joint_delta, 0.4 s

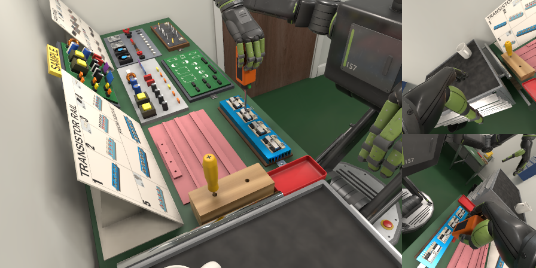R joints 103 53 -70 104 126 -87 -33, 385 -157 1025, 2 -2 -100, -5 100 -2, 35, tips 19 19 125, 20 70 126, 3 70 125, -13 70 121, -27 65 109. L joints 102 50 -46 98 76 -115 38, 458 288 1124, 0 0 -100, -100 0 0, 96, tips 15 12 123, 21 -106 124, 4 -106 125, -13 -107 122, -28 -104 102. Torso joints 275. Base. Camera 814 425 1431, -30 -67 -68, -87 49 -10

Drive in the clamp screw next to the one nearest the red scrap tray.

R542446483491483535583485t499543483i500476493m501486495r501495499l500500500 B500500500
